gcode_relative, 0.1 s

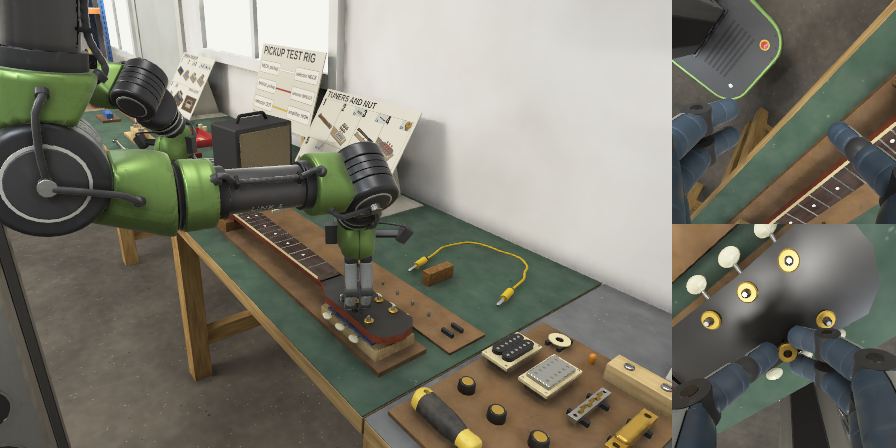R 387 -179 80, 3 -2 -100, -45 -90 0, 7, tips 0 -13 145, 12 12 146, -12 11 146. L 222 187 150, 1 0 -100, 79 62 0, 65, tips 0 42 145, 12 -41 147, -12 -41 147. Base. Camera 13 -708 505, 49 77 -42, 85 -53 2

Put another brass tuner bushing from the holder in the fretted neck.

T1 G91 G1 X0.3 Y0.0 Z-1.7 A0.0 B0.0 C0.0 S4.5
T2 G91 G1 X0.0 Y0.0 Z0.0 A0.0 B0.0 C0.0 S66.3
